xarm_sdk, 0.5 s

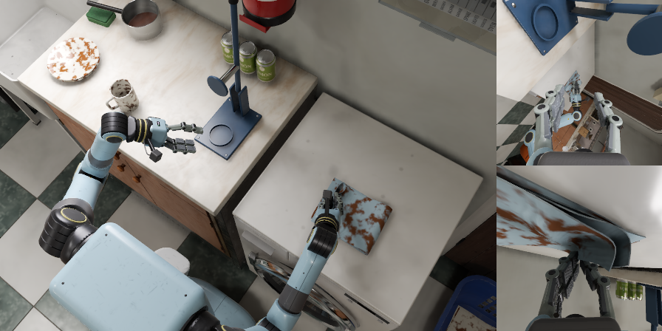R 596 -218 32, 76 24 -60, -44 88 -20, 3. L 452 172 255, 58 -62 -53, 55 -19 81, 52. Camera 66 -386 1432, 31 30 -90, 58 -81 -7
right.set_servo_cartesian([595.5, -218.0, 32.3, -161.8, 50.5, -139.2])
right.set_gripper_position(21)
left.set_servo_cartesian([451.7, 171.6, 255.2, 123.2, 13.1, 51.4])
left.set_gripper_position(426)

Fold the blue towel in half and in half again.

right.set_servo_cartesian([595.6, -217.6, 26.8, -161.9, 49.2, -138.4])
right.set_gripper_position(0)
left.set_servo_cartesian([451.6, 171.4, 255.2, 123.2, 13.1, 51.4])
